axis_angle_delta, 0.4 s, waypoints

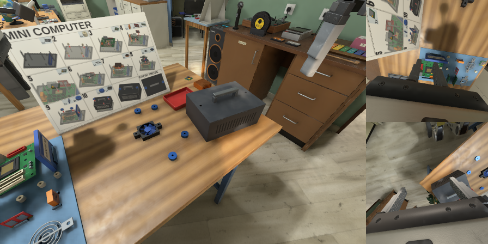R 340 -295 259, 0 0 -100, 0 100 0, 110. L 451 320 182, 0 0 -100, -89 -45 0, 28. Base. Head -6 45. Camera 121 -8 372, 71 -7 -70, -10 -100 0

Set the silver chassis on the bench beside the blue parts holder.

right position: 0.0 0.0 0.0
left position: 0.3 8.9 -1.4; rotation: -0.01 0.00 1.00 32.2
